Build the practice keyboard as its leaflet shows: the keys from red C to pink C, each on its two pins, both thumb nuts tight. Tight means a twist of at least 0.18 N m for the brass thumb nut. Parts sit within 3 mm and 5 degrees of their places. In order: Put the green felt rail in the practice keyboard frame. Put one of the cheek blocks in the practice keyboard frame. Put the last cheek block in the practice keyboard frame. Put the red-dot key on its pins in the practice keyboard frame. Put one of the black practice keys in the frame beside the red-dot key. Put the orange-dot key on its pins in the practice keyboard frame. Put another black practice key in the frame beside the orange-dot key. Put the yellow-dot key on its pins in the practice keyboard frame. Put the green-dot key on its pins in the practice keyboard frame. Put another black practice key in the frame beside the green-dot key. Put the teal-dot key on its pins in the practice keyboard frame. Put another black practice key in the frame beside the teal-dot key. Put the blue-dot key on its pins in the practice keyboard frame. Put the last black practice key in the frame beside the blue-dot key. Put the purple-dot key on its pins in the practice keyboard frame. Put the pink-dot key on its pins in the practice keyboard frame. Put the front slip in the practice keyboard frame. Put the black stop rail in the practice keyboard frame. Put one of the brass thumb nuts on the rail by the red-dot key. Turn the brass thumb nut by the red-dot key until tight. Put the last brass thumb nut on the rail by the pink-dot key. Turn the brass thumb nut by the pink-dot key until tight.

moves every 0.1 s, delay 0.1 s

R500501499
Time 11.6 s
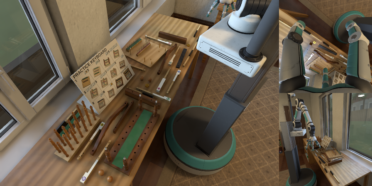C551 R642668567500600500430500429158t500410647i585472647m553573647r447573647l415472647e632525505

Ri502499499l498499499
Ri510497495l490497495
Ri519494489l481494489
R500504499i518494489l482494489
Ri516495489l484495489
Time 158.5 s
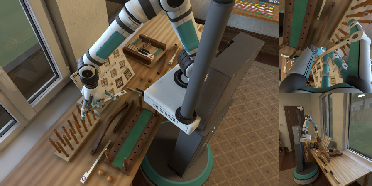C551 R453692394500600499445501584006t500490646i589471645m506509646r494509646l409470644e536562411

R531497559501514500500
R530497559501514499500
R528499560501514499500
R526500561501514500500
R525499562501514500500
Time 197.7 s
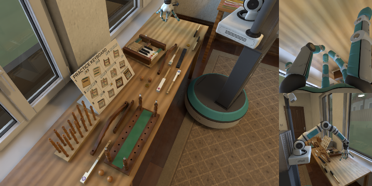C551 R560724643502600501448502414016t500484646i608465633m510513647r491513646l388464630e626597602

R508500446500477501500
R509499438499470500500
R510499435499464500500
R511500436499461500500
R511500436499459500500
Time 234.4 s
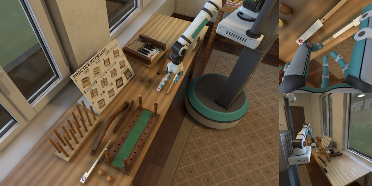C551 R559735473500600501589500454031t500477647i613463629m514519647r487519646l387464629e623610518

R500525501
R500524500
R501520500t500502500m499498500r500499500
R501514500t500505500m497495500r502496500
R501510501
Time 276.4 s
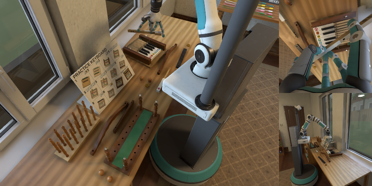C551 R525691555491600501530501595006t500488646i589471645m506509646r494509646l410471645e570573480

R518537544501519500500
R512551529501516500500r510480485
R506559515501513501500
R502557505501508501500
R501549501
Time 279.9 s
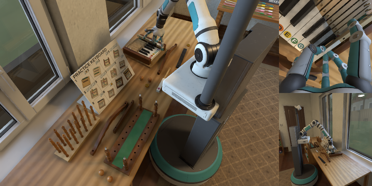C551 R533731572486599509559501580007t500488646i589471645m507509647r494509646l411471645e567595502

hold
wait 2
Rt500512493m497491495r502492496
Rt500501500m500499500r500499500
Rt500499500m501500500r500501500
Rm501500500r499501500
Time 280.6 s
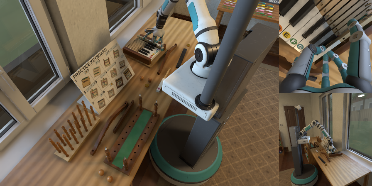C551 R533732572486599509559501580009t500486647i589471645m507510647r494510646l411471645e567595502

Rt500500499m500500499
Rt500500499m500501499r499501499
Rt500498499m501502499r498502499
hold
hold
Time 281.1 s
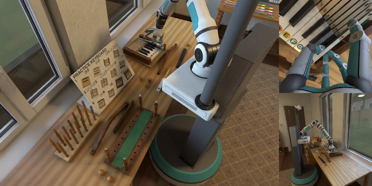C551 R533732572486599509559501580013t500484647i589471645m509511646r492512645l411471645e567595502

Ri510497495m501502500r499501501l490497495
Ri516495491l485495491
Ri516495490l486495491
Ri512496491l489496492
Ri509497492l490497492
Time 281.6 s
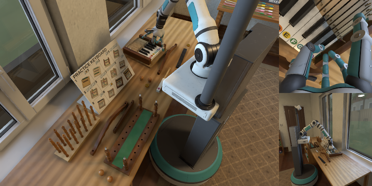C551 R533732572486599509559501580017t500483646i603467638m510513646r491513646l399467638e567595502

R502496500i507498494l492498493
R502488499
R504483493l497499497
R507484484
R510489479
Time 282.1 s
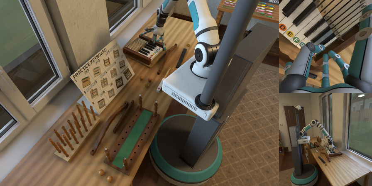C551 R533726570486599509559501580017t500483646i613464629m510513646r491513646l388464630e568589498

R510495480
R507500486
hold
hold
R501500500
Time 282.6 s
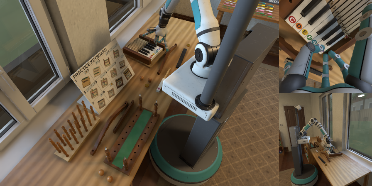C551 R536724563486599509560501580017t500483646i613464629m510513646r491513646l388463629e570585495

hold
B499497500
B494489500
B488477500
B482466500
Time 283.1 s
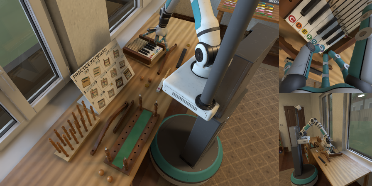C551 R539724564486599509559501580017t500483646i613464629m510513646r491513646l388463629e575585496

R504501501 B478457500
B475453500
B474452500
B473453502
B477460501
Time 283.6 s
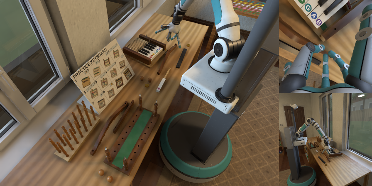C551 R564724573485598509560502580017t500483646i613464629m510513646r491513646l388463629e595586504

B484471500
B491482499
hold
hold
hold
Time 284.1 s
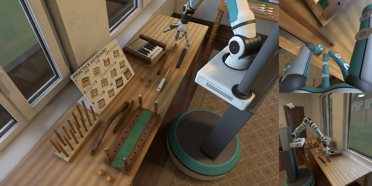C551 R578724576485599509559502580017t500483646i613464629m510513646r491513646l388463629e609586508

hold
hold
hold
hold
R501501498t500499500m501501500r499501500
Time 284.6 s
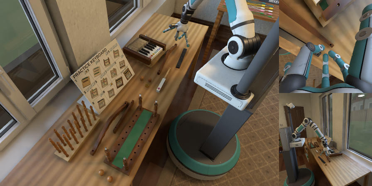C551 R577724576485599509560502580017t500483646i613464629m510513646r491513646l388463629e608586508

R502501489500497500500t500496500m503504500r497504500
R504502479500494500500t500494500m504505500r495506500
R505503466500487499500
R505506455499480498500
R501507445499470497500
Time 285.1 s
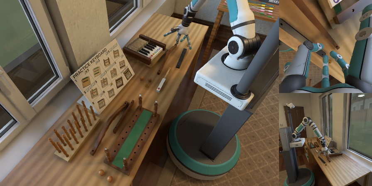C551 R579725565485599507547501588029t500477646i613464629m513518646r487518646l388463629e609583505

R497507437499462496500
R492507436500456496500
R487508437500453495500
R480508439501452495500
R475508441501453496500
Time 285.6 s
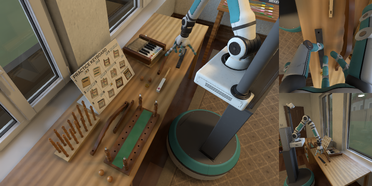C551 R573729529494600498464500593031t500477646i613464629m514518646r486519646l388463629e601576493

R469508443502455497500
R465508447502459497500
R466507454502468498500
R469505463501478499500
R476504474500486500500
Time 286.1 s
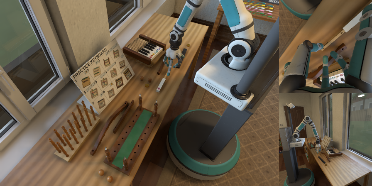C551 R556733502500600500414500550031t500477646i613464629m514518646r486519646l388463629e586576480

R484503483500492501500
R492502492
hold
hold
hold
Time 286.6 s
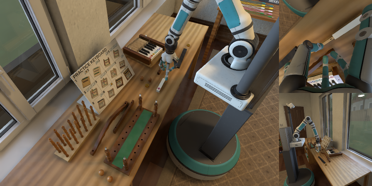C551 R551733498500600500410500544031t500477646i613464629m514518646r486519646l388463629e583577477

R502509500500499500500
R502518500
R501523500499499500500
R501524500
R501523500
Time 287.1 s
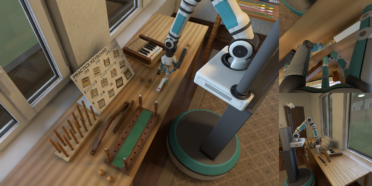C551 R551742498500600499410501543031t500477646i613464629m514518646r486519646l388463629e577584481

R501520500t500501500m499499500r501499500
R501514500t500504500m497497500r503497500
R501509500
R501505500t500504500m497496500r503496500
R501503500t500504500m497496500r502496500
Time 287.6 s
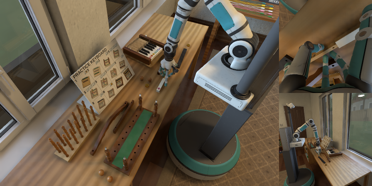C551 R551749498500600499410500543023t500481646i613464629m511516646r488516646l388463629e573589483

Rt500504500m497496500r502496500
Rt500504500m497496500r503496500
Rt500504500m497496500r503496500
Rt500504500m497496500r503496500
Rt500504500m497495500r503496500
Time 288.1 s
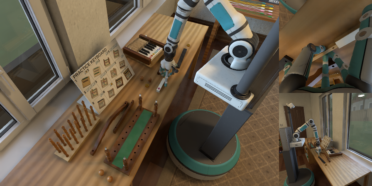C551 R551749498500600499410500543012t500486647i613464629m508511647r492512647l388463629e573589484

Rt500501500m499498499r501499500
Rt500510493i498500502m494491493r506492494l502501502
R501500500t500520485i494502505m489484486r511485487l504502504
R501492500t500527479m485479481r514480482l506502505
R501481500t500526481i494502505m486480483r513481484l506502505
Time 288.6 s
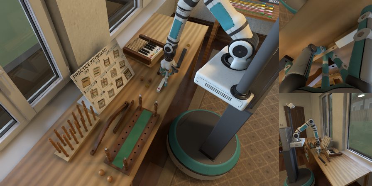C551 R551748498500600499410500543006t500489645i608465633m506509646r494509645l391465632e574588483

R501469502500499500500t500525482i494502505l506502505
R499461507500498500500i494502505l506502505
R495456518500493500500i494502504l506502504
R490457531500487500500i494502504m487480484l506502504
R485467544500482500500i494502504l507502504
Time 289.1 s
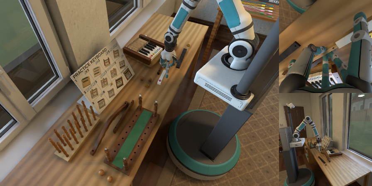C551 R548727505500600499406500533006t500489645i600468640m506509646r494509645l400468639e587575478

R481480552500479500500i493502504l507502504
R480490556500475500500l507502504
R480496557500472500500l507502504
R480498557500470500500i497501501
R479498558500470500500
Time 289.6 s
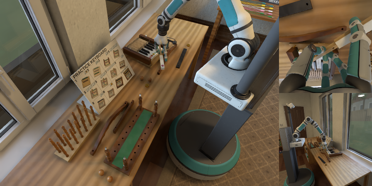C551 R539721532500600498400500491006t500489645i593470643m506509646r494509645l409470644e587580486

R479497558501470500500i497501501
R479497558501470501500
R479497558501471501500
R479498558501473500500
R480500553501478500500
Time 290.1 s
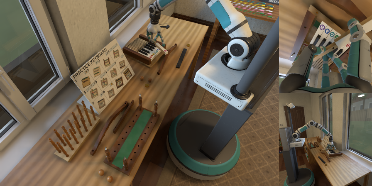C551 R527719564501600499420500440006t500489645i590471645m506509646r494509645l411471645e582596501

R481502548500482501500
R483506542500486501500
R486512537501490501500
R491516527501494501500
R495518515501497501500
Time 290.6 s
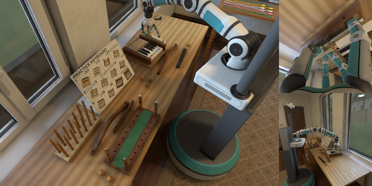C551 R518723587501600498440499420006t500489645i590471645m506509646r494509645l411471645e577622513

R498514505m488479484r511481485
R500507501
hold
hold
hold
hold
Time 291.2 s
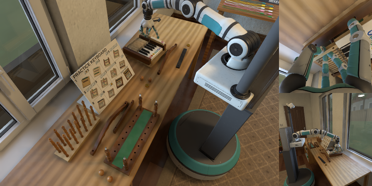C551 R516727590501600499441500419006t500489645i590471645m506509646r494509645l411471645e576632515

hold
R500500499
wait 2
R501500499
hold
R501500499
R501503497500500498500
R500505496499500497500
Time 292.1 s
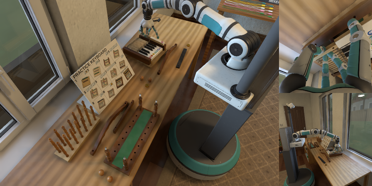C551 R516727589501600499441500419006t500489645i590471645m506509646r494509645l411471645e576631515

hold
Rm489479483
hold
R502500499
hold
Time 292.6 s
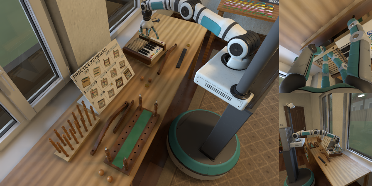C551 R516728588503600498441501419005t500489645i590471645m506509646r494509645l411471645e575634514

hold
hold
R501501500
R501503501
R502504500
R502505500
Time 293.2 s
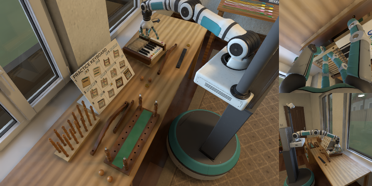C551 R516729589503600498441500419005t500489645i590471645m506509646r494509645l411471645e575635514

R501504500
R501505499
R501505499
R501506499
R501505500
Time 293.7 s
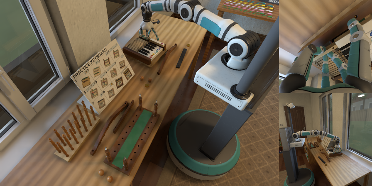C551 R516732589503600498441500419005t500489645i590471645m506509646r494509645l411471645e575637515

R501505500m490478483r510480485
R501505500
R501504500
hold
R502502499
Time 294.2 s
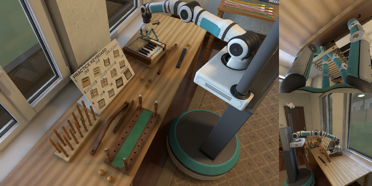C551 R516734589503600498441501419005t500489645i590471645m506509646r494509645l411471645e575639515

hold
hold
Rt500519487m492483488r508485489
Rt500507496m497494497r503495497
Rt500499500m500501500r499500500
hold
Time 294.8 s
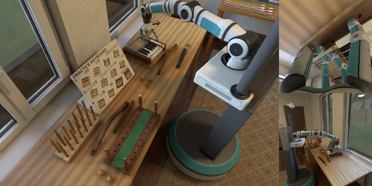C551 R516734589503600499441501419008t500487646i590471645m506510647r493510646l410471645e575638515

Rm500500499r500500499
Rt500499499m501500499r500500499
hold
Rt500499500r500500499
R501500499t500499500
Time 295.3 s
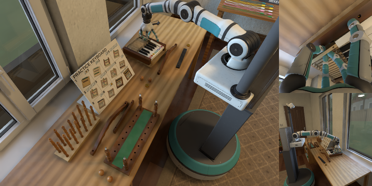C551 R516734589503600499441501419011t500486645i590471645m508511646r492511646l410471645e575638515

hold
Rr500499500
hold
R501499500t500501500
R501493499
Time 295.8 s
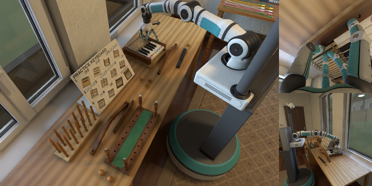C551 R516734589503600498441501419011t500486645i590471645m508511646r492511645l410471645e575638515

R500485497
R497480487t500500501i508498496m501501500r499501500l492497496
R494481475t500499501i513496493m501502500r499502500l487496492
R492485468t500498501i513496492r499502501l487496492
R492489468i513496491m501502501l488496492
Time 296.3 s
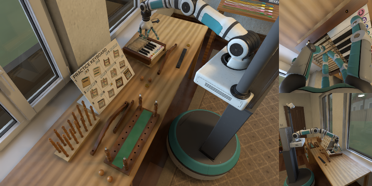C551 R513725580503600498441501419013t500485646i600468639m508512646r491512645l400467639e574623510

R494493474i511496491m501501501l488496491
R495495481
R498498490i505498495l494498495
hold
Ri502499499
